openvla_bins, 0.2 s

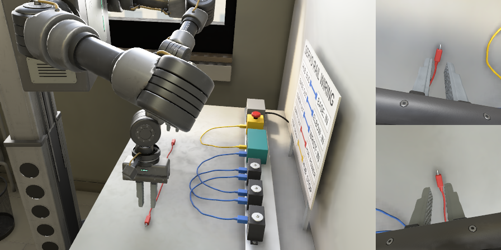R -105 199 882, -3 93 37, -99 -7 9, 21. L -53 9 1215, 0 79 61, 99 8 -11, 21. Base. Camera 681, 1 -87 -50

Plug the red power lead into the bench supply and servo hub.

127 138 135 128 130 129 48 129 139 134 128 128 128 48 128 128 128
